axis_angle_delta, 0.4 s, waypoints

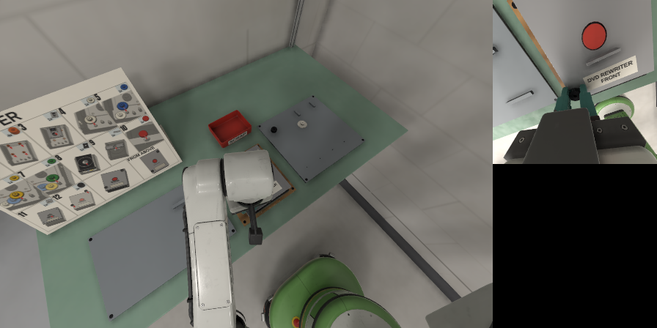R 580 95 53, 0 0 -100, -27 -96 0, 21. Base. Head -34 64. Camera 493 160 541, 36 -25 -90, -57 -82 0

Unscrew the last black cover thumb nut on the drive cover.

position: 0.0 0.0 0.1; rotation: 0.00 0.00 1.00 37.5; gripper: 1.7
base: 0.0 0.0 0.0
